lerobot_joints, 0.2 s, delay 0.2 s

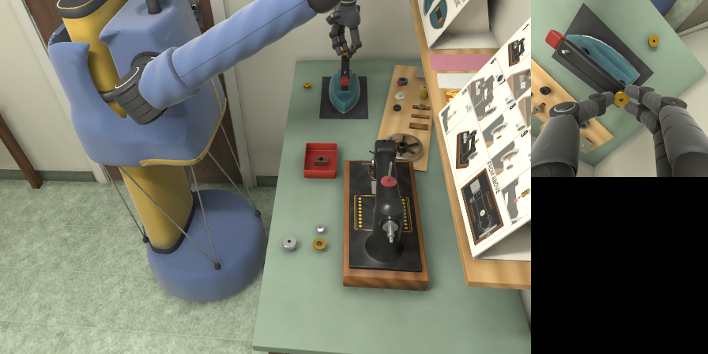R joints 119 -6 -97 95 -77 28 60, 597 291 935, 0 0 -100, -67 74 0, 15, tips 0 -19 175, 15 18 177, -15 19 177. Torso joints 480. Base. Camera 702 -1211 1801, -21 68 -70, 97 21 -9
{"j1.pos": 119.3, "j2.pos": -5.8, "j3.pos": -97.3, "j4.pos": 94.8, "j5.pos": -76.8, "j6.pos": 27.8, "j7.pos": 59.9, "grip.pos": 10, "thumb_x.pos": 0.0, "thumb_y.pos": -19.4, "thumb_z.pos": 175.1, "index_x.pos": 15.2, "index_y.pos": 17.7, "index_z.pos": 177.0, "middle_x.pos": -15.2, "middle_y.pos": 18.9, "middle_z.pos": 176.9, "t1.pos": 480.0, "forward.pos": 0.0, "left.pos": 0.0, "turn_left.pos": 0.0}

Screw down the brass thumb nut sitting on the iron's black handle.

{"j1.pos": 118.1, "j2.pos": -5.7, "j3.pos": -95.7, "j4.pos": 94.8, "j5.pos": -78.7, "j6.pos": 27.0, "j7.pos": 102.7, "grip.pos": 0, "thumb_x.pos": 0.0, "thumb_y.pos": -0.3, "thumb_z.pos": 167.1, "index_x.pos": 15.2, "index_y.pos": 4.6, "index_z.pos": 171.8, "middle_x.pos": -15.2, "middle_y.pos": 5.2, "middle_z.pos": 171.9, "t1.pos": 479.4, "forward.pos": 0.0, "left.pos": 0.1, "turn_left.pos": 0.0}
